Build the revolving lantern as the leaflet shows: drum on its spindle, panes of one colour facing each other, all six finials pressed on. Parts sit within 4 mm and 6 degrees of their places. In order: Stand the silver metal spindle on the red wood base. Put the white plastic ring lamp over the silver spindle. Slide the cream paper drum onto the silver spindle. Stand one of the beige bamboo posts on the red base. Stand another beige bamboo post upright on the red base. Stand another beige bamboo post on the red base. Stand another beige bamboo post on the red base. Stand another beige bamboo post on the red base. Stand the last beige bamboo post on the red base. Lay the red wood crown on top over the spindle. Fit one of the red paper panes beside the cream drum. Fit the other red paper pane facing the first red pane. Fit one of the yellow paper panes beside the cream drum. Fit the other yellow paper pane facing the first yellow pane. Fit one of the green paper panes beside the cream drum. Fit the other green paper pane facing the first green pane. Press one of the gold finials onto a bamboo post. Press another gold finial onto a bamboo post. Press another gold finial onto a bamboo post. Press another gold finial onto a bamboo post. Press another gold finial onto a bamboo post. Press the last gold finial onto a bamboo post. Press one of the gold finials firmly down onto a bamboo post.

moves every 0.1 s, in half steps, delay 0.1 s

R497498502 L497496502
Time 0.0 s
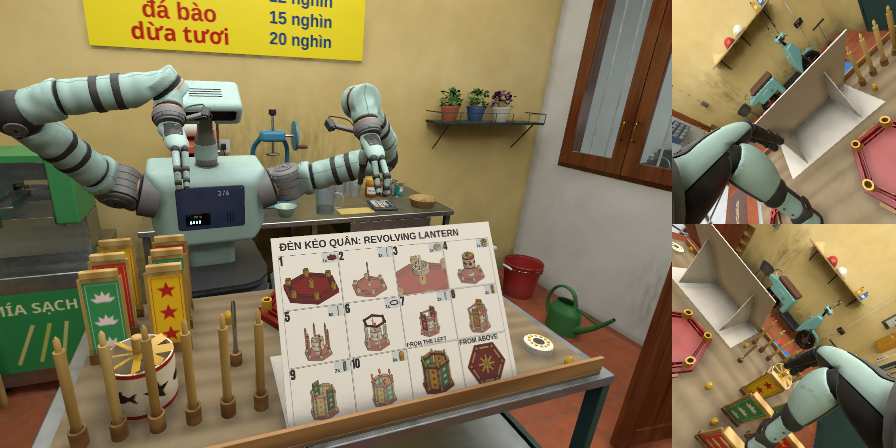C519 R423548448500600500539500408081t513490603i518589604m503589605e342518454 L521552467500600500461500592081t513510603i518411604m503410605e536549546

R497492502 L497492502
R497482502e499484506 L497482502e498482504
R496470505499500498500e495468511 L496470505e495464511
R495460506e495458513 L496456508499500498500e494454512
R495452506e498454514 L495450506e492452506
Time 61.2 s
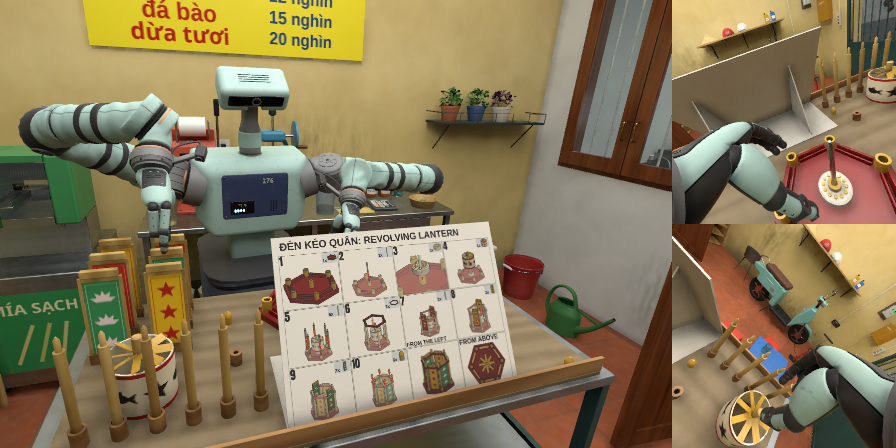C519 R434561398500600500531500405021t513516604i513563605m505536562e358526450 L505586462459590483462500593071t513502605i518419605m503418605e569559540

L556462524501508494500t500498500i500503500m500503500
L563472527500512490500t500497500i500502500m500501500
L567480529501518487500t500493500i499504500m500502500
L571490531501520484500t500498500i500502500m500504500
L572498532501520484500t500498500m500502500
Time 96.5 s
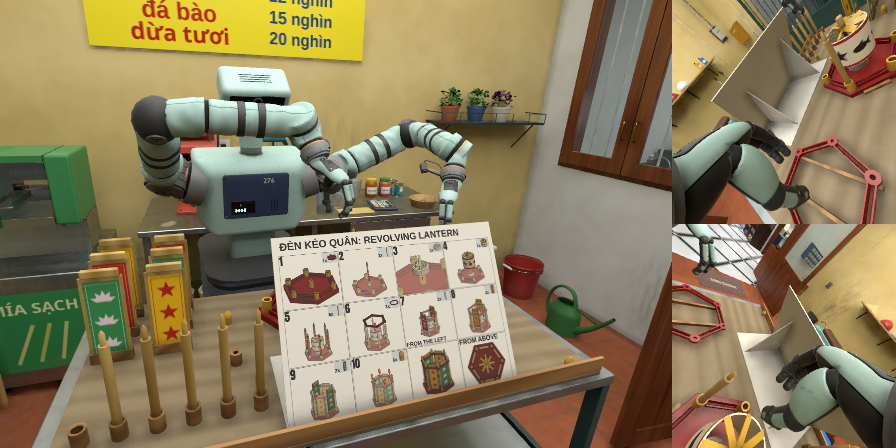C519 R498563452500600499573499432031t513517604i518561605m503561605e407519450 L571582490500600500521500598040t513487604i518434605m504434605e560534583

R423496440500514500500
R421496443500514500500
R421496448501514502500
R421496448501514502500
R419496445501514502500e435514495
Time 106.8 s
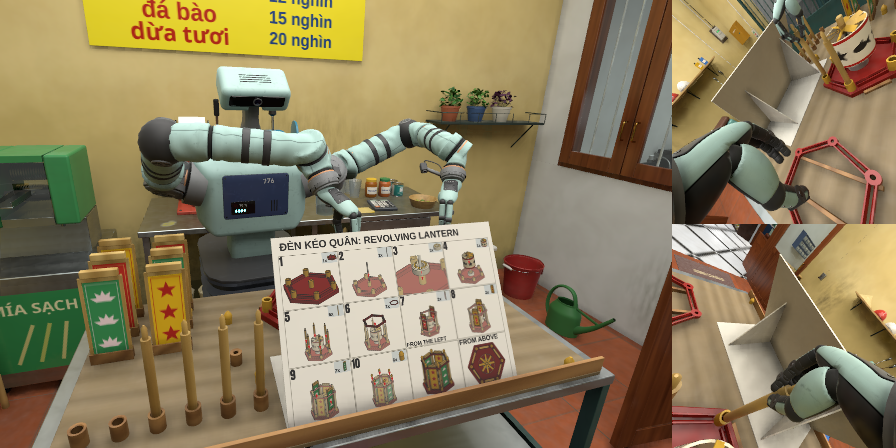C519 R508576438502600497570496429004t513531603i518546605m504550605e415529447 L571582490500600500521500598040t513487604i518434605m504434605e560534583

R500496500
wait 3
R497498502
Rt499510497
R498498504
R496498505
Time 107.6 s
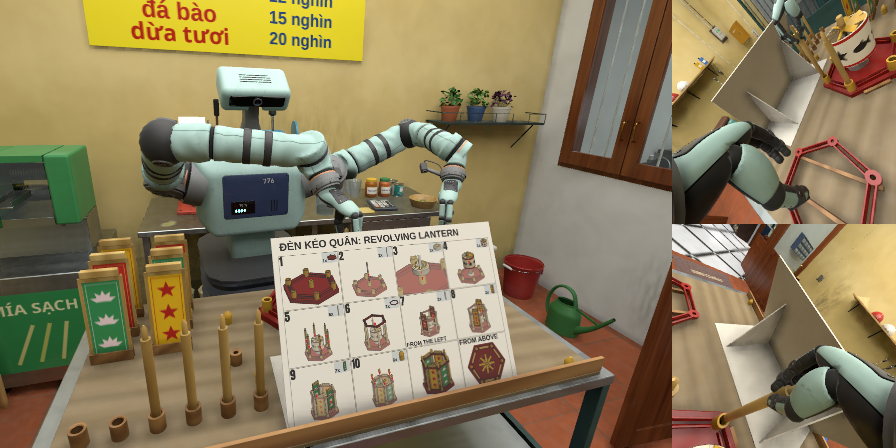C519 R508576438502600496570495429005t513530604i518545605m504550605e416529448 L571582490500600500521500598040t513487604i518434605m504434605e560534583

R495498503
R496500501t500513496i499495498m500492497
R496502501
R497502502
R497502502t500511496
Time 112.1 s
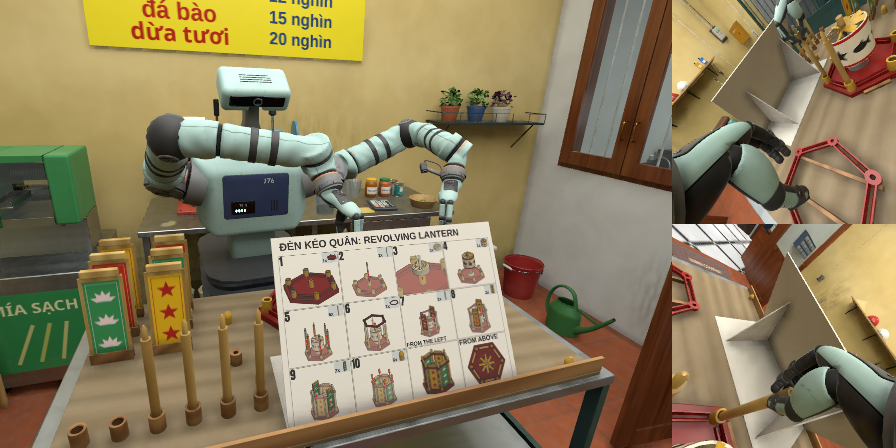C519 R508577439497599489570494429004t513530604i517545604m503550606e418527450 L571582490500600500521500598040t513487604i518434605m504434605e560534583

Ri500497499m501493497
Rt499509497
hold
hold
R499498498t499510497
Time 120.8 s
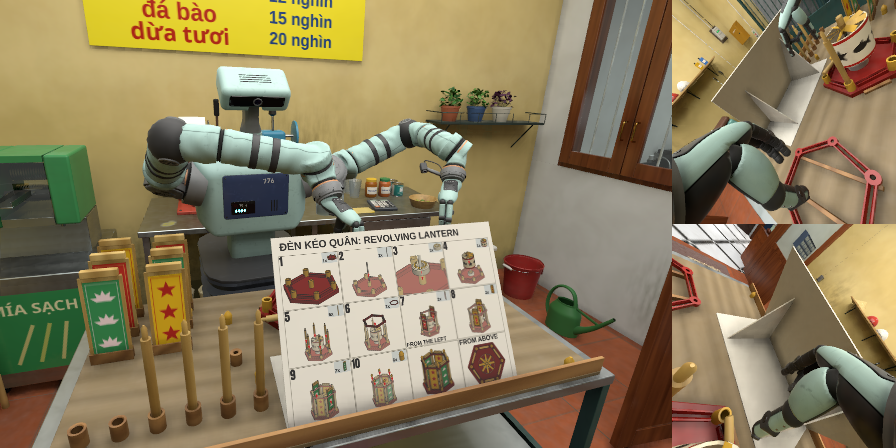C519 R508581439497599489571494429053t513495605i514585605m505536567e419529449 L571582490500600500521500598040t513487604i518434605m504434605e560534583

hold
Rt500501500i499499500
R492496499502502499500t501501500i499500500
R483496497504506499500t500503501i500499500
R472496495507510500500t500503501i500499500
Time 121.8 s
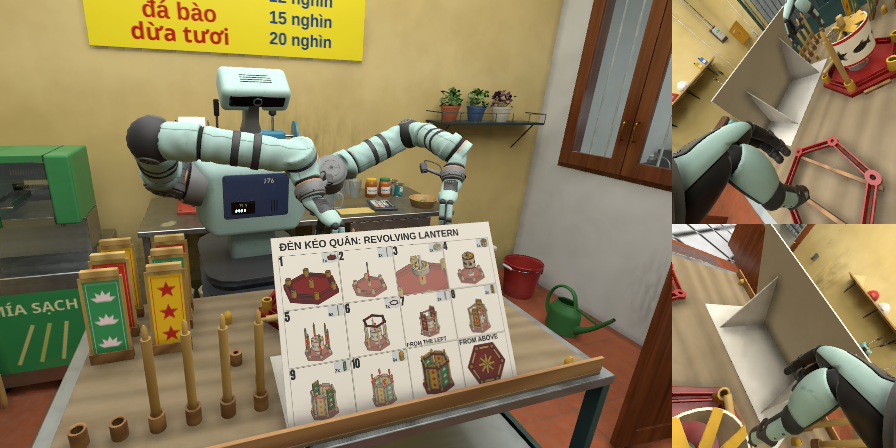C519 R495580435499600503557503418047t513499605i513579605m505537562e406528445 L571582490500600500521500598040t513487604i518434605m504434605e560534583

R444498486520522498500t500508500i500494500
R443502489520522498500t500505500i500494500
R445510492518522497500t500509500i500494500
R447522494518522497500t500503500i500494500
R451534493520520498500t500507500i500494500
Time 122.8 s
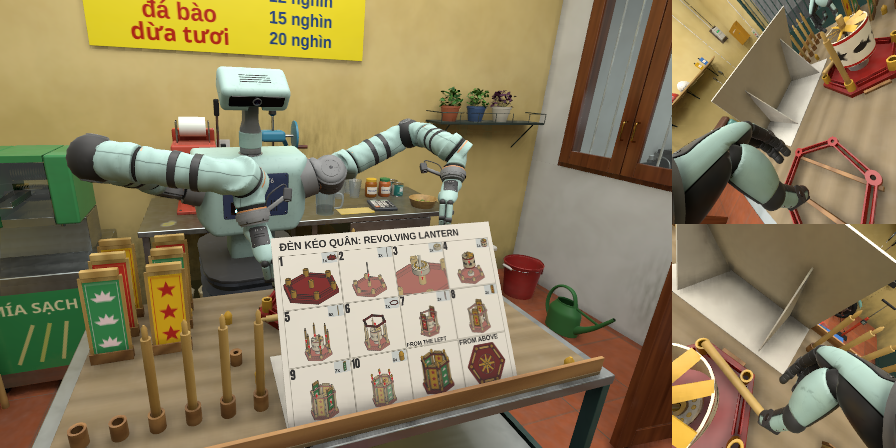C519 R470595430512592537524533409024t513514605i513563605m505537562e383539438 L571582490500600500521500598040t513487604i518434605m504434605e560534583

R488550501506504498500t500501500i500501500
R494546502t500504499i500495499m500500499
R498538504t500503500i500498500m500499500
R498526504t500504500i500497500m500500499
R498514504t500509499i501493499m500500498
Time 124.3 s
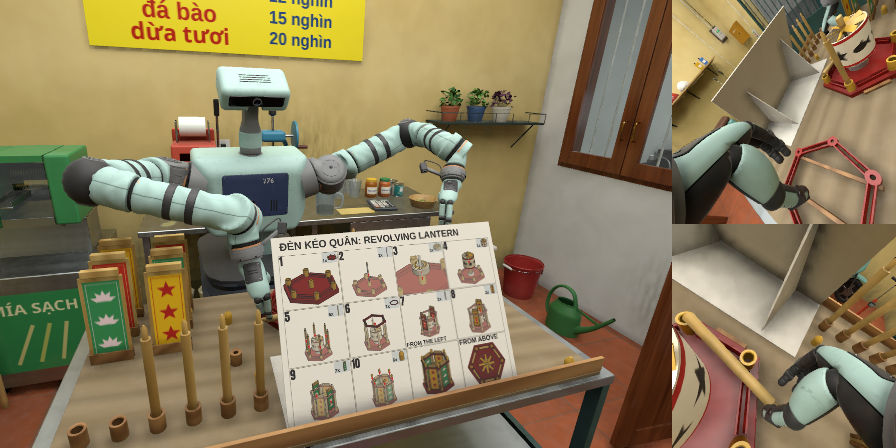C519 R469611431514591540520537409016t513519604i513559605m505536562e383547436 L571582490500600500521500598040t513487604i518434605m504434605e560534583

R496508505500502500500t500504500i500498500
R498508504t500499500i499500500
R497508502
R497508502
R496508505497502500500
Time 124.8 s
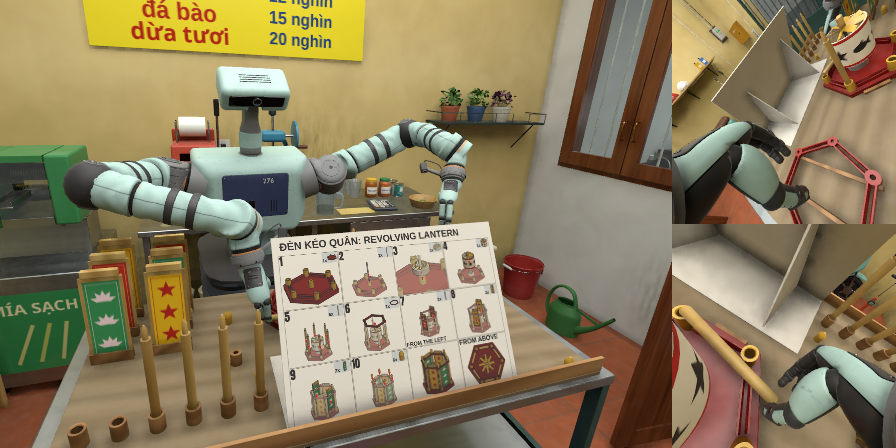C519 R468614431514591540520537409015t513520604i512559605m505536562e384549436 L571582490500600500521500598040t513487604i518434605m504434605e560534583

R496510505
R497510502500502500500
R497508502
R497506502
R497502502
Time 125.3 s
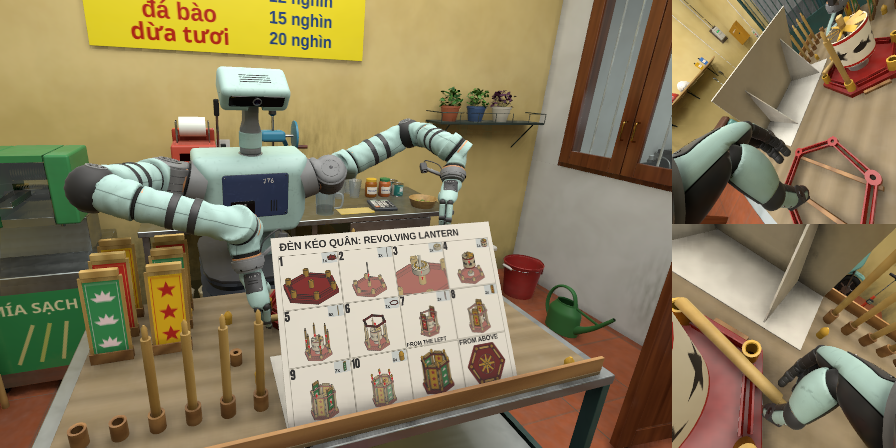C519 R468617432515591539518536409015t513520604i512559605m505536562e384551435 L571582490500600500521500598040t513487604i518434605m504434605e560534583

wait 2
Rt500502500i500498500
Rt500508500i501493500
Rt500503500i501496500
Rt500506499i501495499m500500499
Rt500502500i500497500m500500501
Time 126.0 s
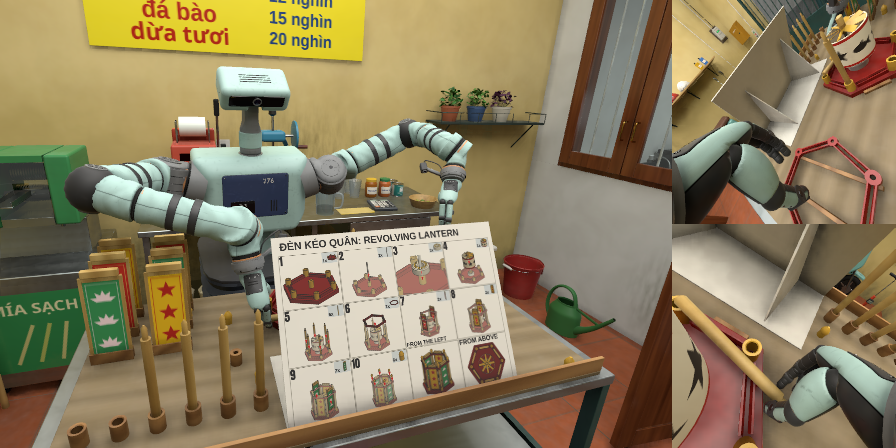C519 R468617432515591539518536409008t513524604i513554605m505536562e384551435 L571582490500600500521500598040t513487604i518434605m504434605e560534583

Rt500504500i500497500
Ri500497501m500500501
Rt499500500i500499500
Rt500503499i500496499m500500499
Rt501507498i501492497m500500497
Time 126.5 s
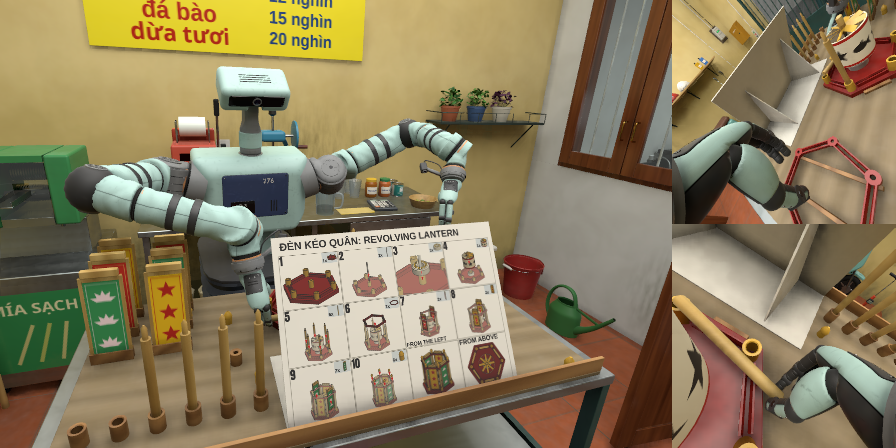C519 R468617432515591539518536409005t513527605i513552606m505536563e384551435 L571582490500600500521500598040t513487604i518434605m504434605e560534583

Rt501509497i501492497
Rt501510497i501492497m500500497
Rm500500497
hold
Rm500500497
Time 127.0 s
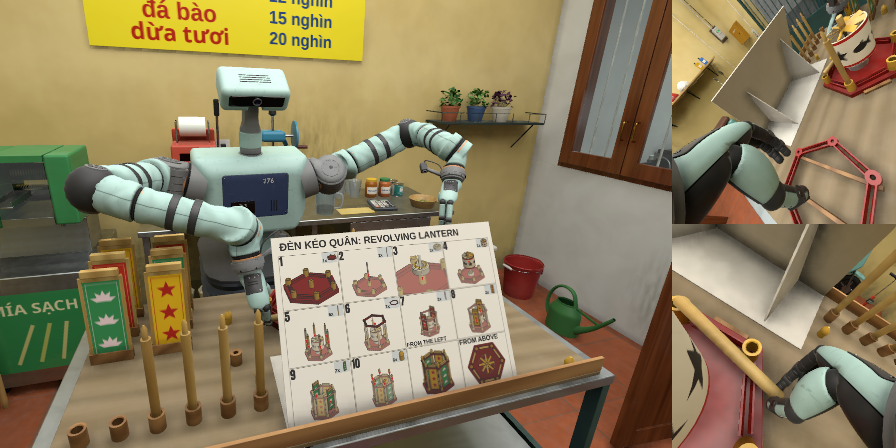C519 R468617432515591539518536409003t513528604i513550605m505537558e384551435 L571582490500600500521500598040t513487604i518434605m504434605e560534583

hold
R497494502
R496490501m500500498
R496484501500502500500
R496480501
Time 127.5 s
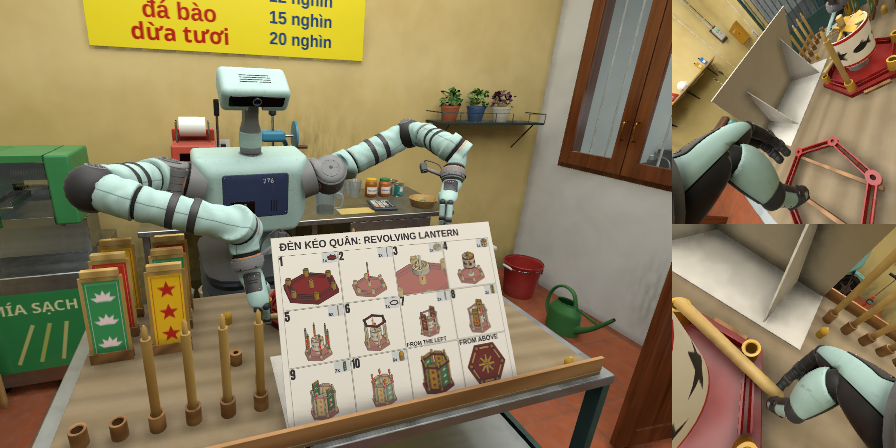C519 R468616432515591539517536408003t513528604i513550605m506537555e384550435 L571582490500600500521500598040t513487604i518434605m504434605e560534583

R497474502494502499500m500500498
R498468504486502498500
R499464506479504498500
R502460506472506498500
R505460507469506498500m500501499
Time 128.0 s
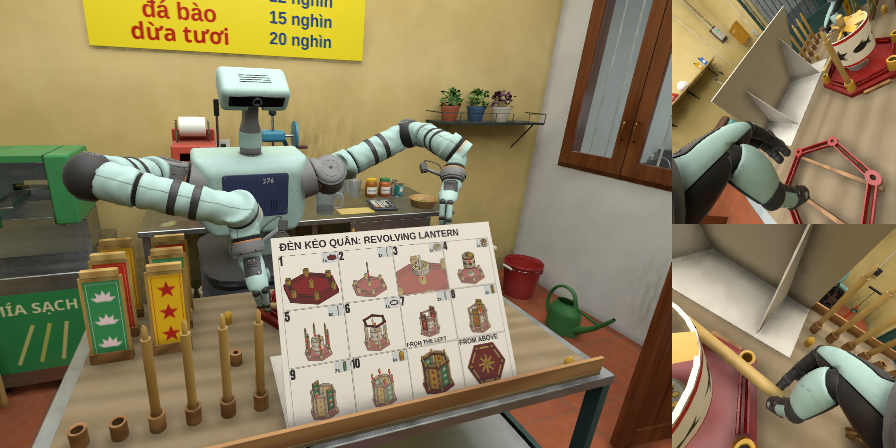C519 R468607432518596523515521403003t513528604i513550605m506537553e384543437 L571582490500600500521500598040t513487604i518434605m504434605e560534583

R506462508469506498500
R507462507473506497500
R509460506482504498500
R511462505490502500500
R512464504e513488505
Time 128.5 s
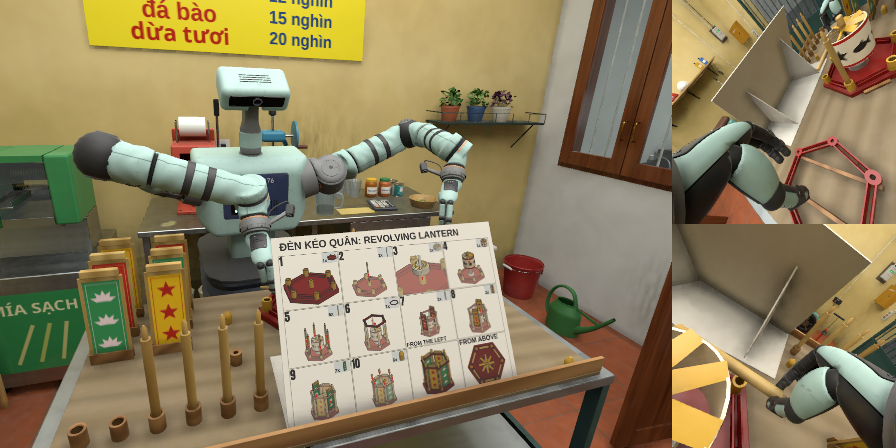C519 R471597433521598502511500401003t513528604i513550605m506538552e389534440 L571582490500600500521500598040t513487604i518434605m504434605e560534583

R515466504
R514466502
R518466504
R521468505
R523470505
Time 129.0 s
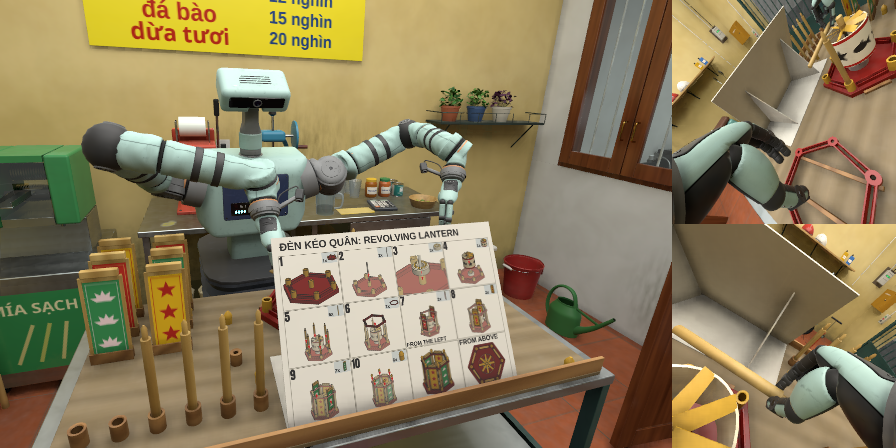C519 R477589434520598502511500401003t513528604i513550605m506538552e393530441 L571581490500600500521500598040t513487604i518434605m504434605e559535583

R524470503
R527472503
R531474502499500498500
R531476502
R530476504
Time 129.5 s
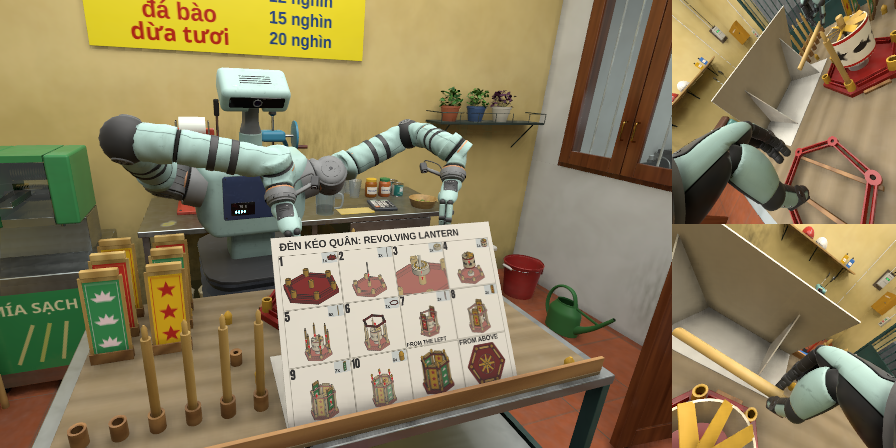C519 R486582434520598502511500401003t513528604i513550605m506538552e401527444 L571582490500600500521500598040t513487604i518434605m504434605e559535583

R528480505
R529484506
R530484508
R532486507
R533488506
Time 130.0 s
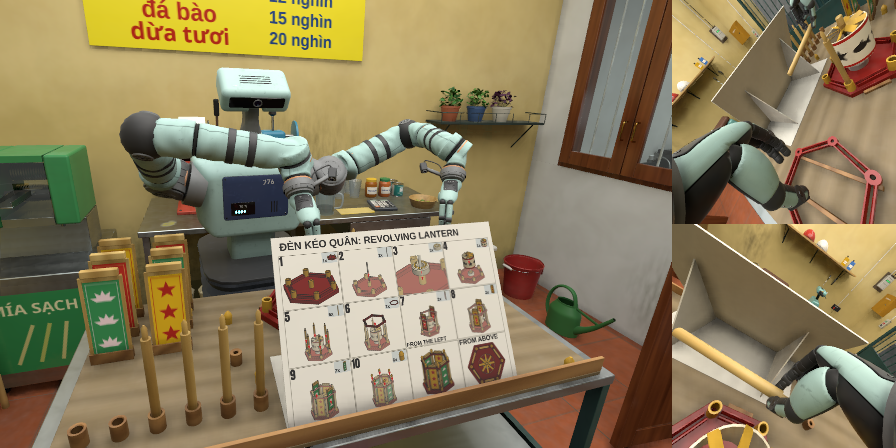C519 R495578436520598502511500401003t513528604i513550605m506538552e409526447 L571582490500600500521500598040t513487604i518434605m504434605e559535583

R535490505
R532492504
R528492505
R521494505
R515496504
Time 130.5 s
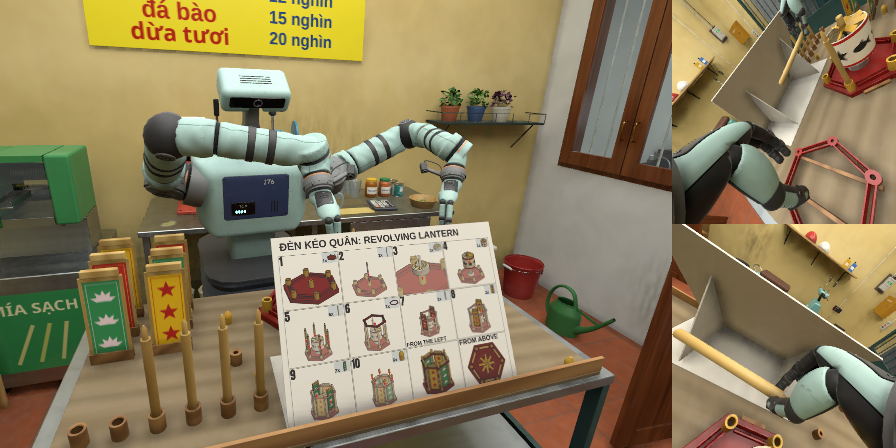C519 R505577437520598502511500401003t513528604i513550605m506538552e418526450 L571582490500600500521500598040t513487604i518434605m504434605e559535583

R511496502
R508496501
hold
hold
hold
hold
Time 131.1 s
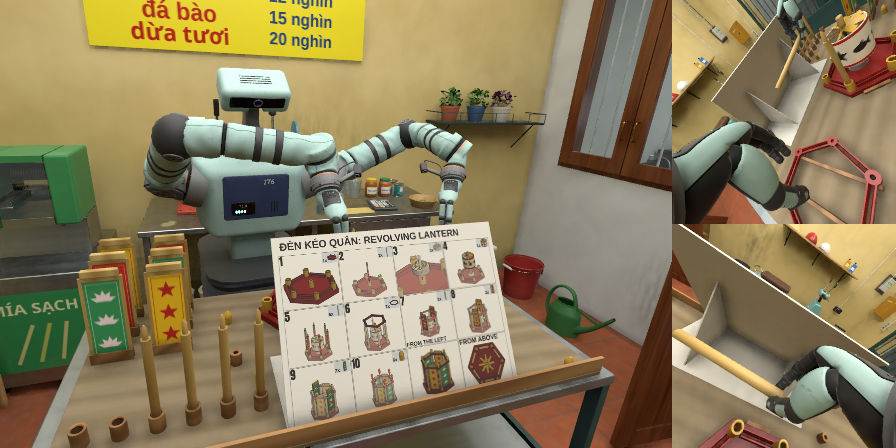C519 R507577437521598502511500401003t513528604i513550605m506538552e420527451 L571582490500600500521500598040t513487604i518434605m504434605e559535583

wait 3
R496492501t500507498i501493498
R494484499t500506499i501494499
R496482501t501505499i501495499m500500501
R497482502t501504499i501496499m500500502
R497484502
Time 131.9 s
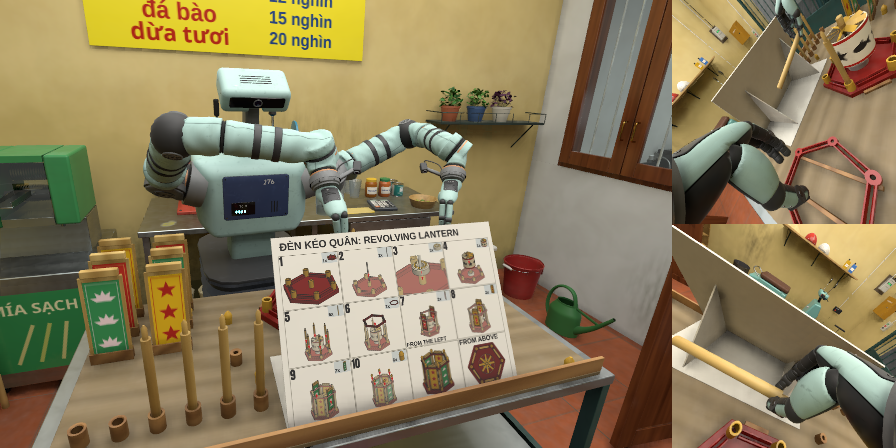C519 R506574437521598502511500401003t513528604i513551605m506538553e420525451 L571582490500600500521500598040t513487604i518434605m504434605e559535583

R497488502t500503499i500497499m500499502
Rm500499502
Rm500499502
R496496501m500500502
hold
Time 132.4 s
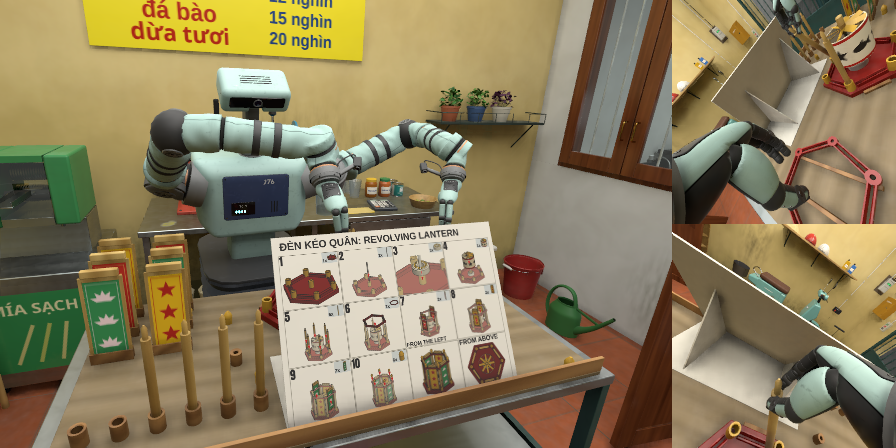C519 R506573437521598502511500401002t513529604i513550605m506536556e419525452 L571582490500600500521500598040t513487604i518434605m504434605e559535583

hold
Rt501504499i501496499m500500501
Rt501506498i501494498m500500499
R498498501498494501500m500500498
R498498501498488504500
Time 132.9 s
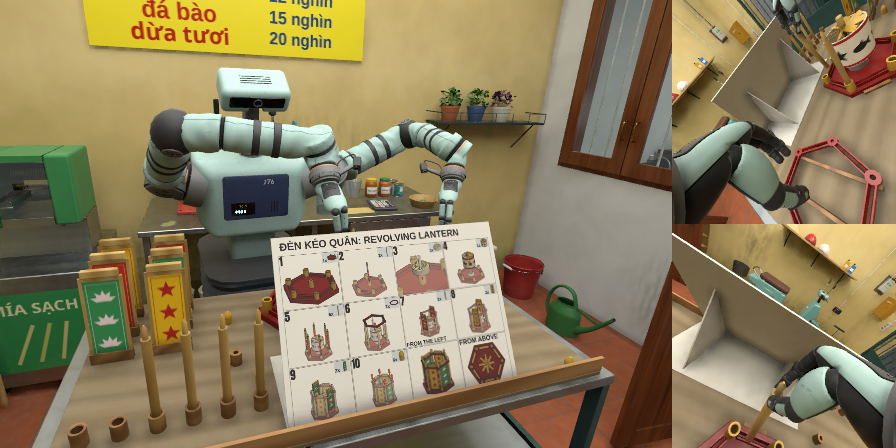C519 R506572437521598502512499401000t513531603i514548604m506537557e419525452 L571582490500600500521500598040t513487604i518434605m504434605e559535583

R497498502496482505500m500500498
R498498504495476506500m500501498
R498496504496474508500
R498496504496472508500m500501498
R498496504493472507500e496510491
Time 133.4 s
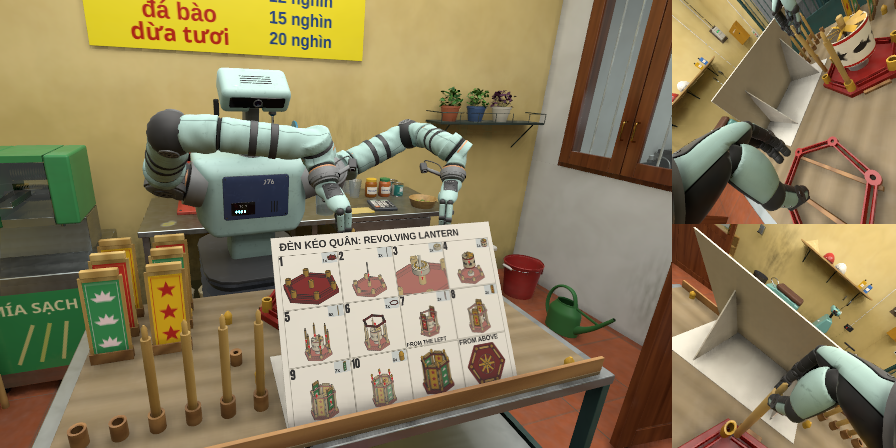C519 R506573438514599502532497405000t513531603i514548604m506538554e417525450 L571582490500600500521500598040t513487604i518434605m504434605e559535583

R500496503493474507500
R500498503496474508500
R498498504496474508500
R498496504495474506500
R497498502495474506500
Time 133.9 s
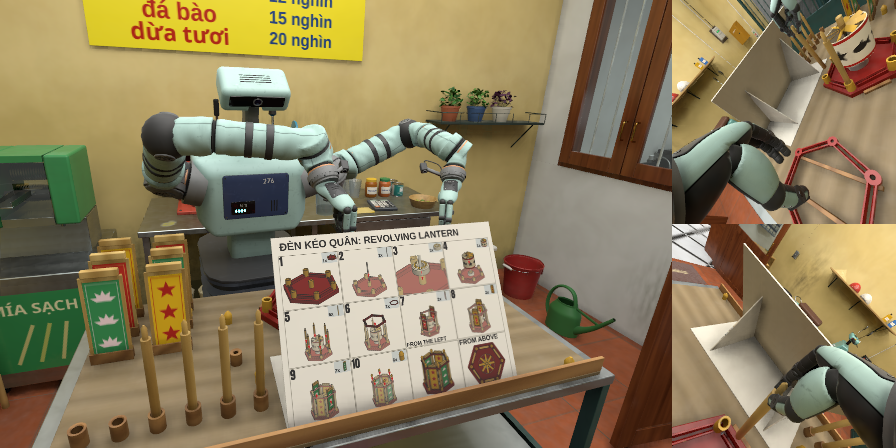C519 R507573438506600498558495418000t513531603i514548604m506538552e415527449 L571582490500600500521500598040t513487604i518434605m504434605e560534583

R497498502497478507500
R497496502498484504500
hold
hold
R498496501502500499500
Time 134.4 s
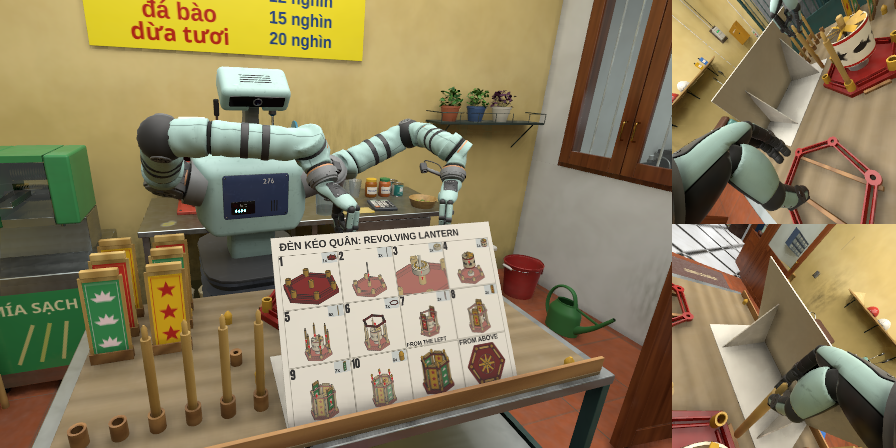C519 R507573438503600496567495426000t513531603i514548604m506538552e414527448 L571582490500600500521500598040t513487604i518434605m504434605e560534583

R497496500504500495500
R494498499507500490500
R494498499509500489500
R496498498511500487500
R496496498511500487500
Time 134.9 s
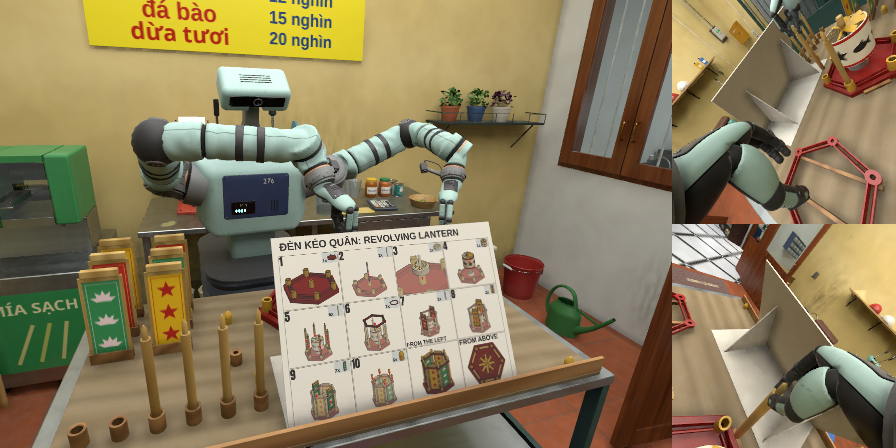C519 R507573438510599503567495426000t513531603i514548604m506538552e411530445 L571582490500600500521500598040t513487604i518434605m504434605e560534583

R496498498511500487500
R497496500509500489500
R496498501507500490500
R496498501506500491500
hold
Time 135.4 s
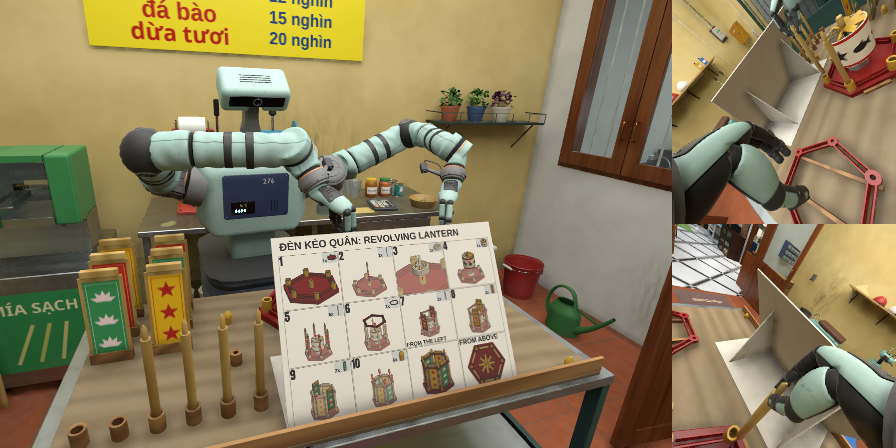C519 R507573438520597511567495426000t513531603i514548604m506538552e407535442 L571582490500600500521500598040t513487604i518434605m504434605e560534583

hold
hold
hold
R497496502502500499500
R497498502503500498500
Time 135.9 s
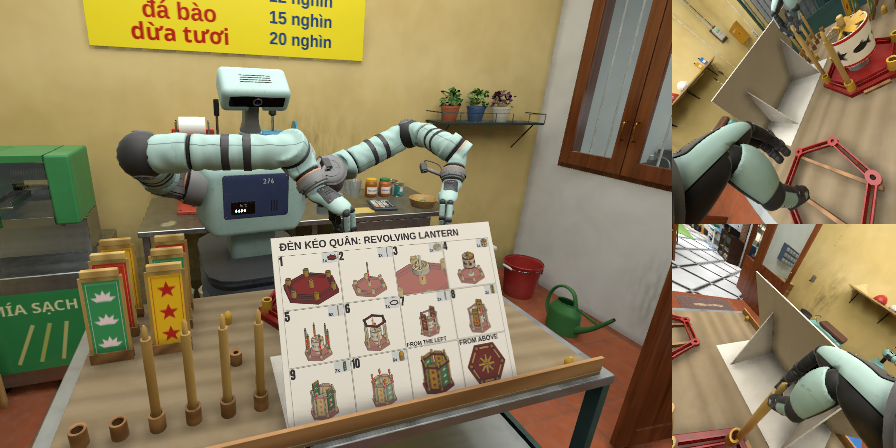C519 R507573438521597512567495426000t513531603i514548604m506538552e407535442 L571582490500600500521500598040t513487604i518434605m504434605e560534583

R496500501503500498500
R496498501503500498500
R497498502
R497498502500500497500
R497498502500500497500
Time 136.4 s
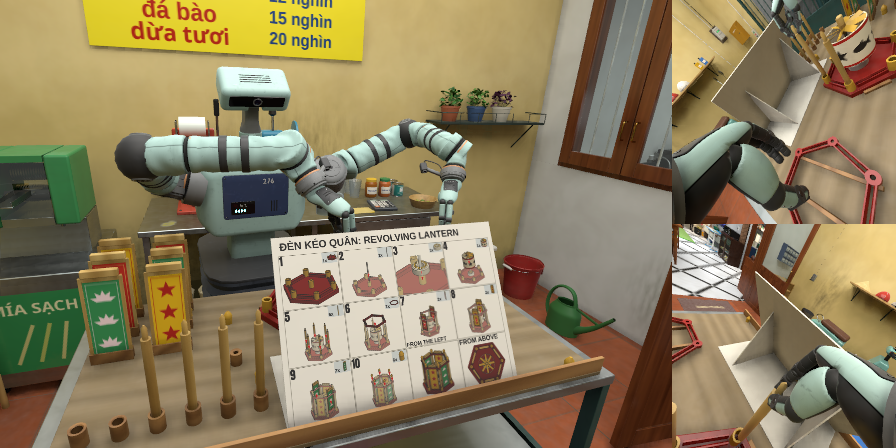C519 R507573438523596515566495425000t513531603i514548604m506538552e406536441 L571582490500600500521500598040t513487604i518434605m504434605e560534583

R497498502502500499500
hold
hold
hold
R498498501
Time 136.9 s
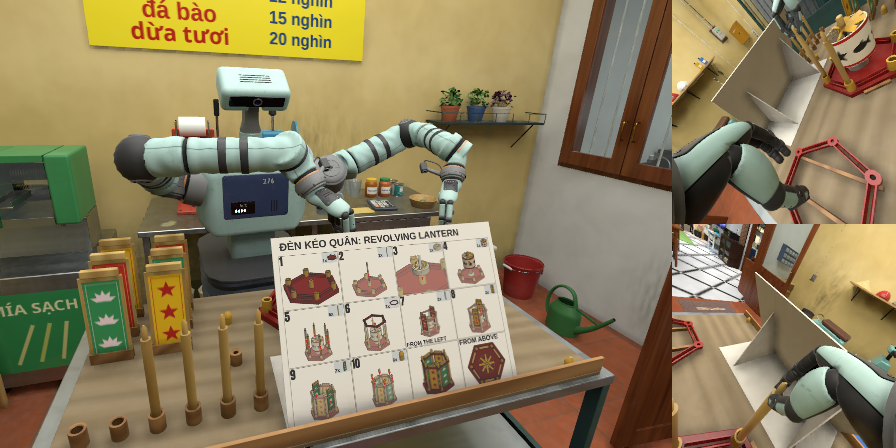C519 R507573438524596516566496425000t513531603i514548604m506538552e406536441 L571582490500600500521500598040t513487604i518434605m504434605e560534583

R501498502
R501498502
R498498501
R496500501
R496502501
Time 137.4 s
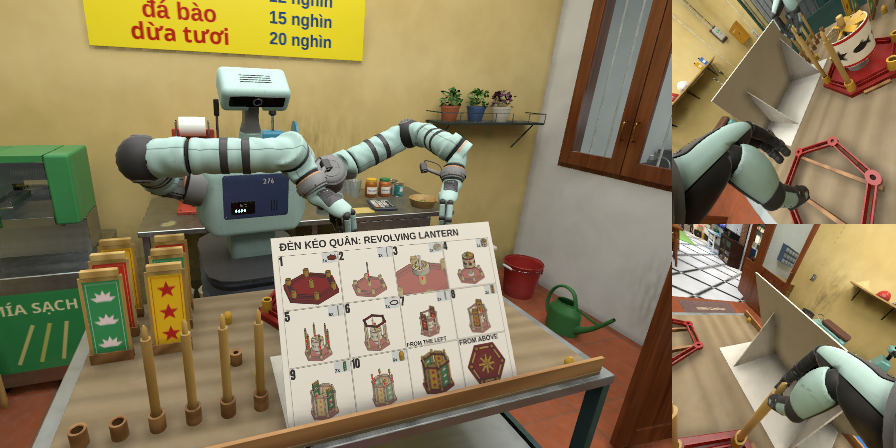C519 R508574438524596516566496425000t513531603i514548604m506538552e406537441 L571582490500600500521500598040t513487604i518434605m504434605e560534583

R496504501
hold
R496502501
R496504501
R496506501
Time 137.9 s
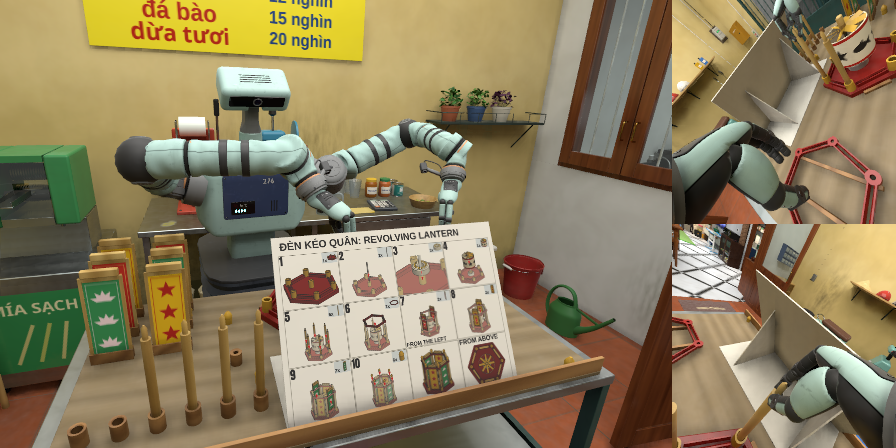C519 R507576438524596516567496425000t513531603i514548604m506538552e406538441 L571582490500600500521500598040t513487604i518434605m504434605e560534583

R496506501
R496506501
R496506501
R496504501
R497504502
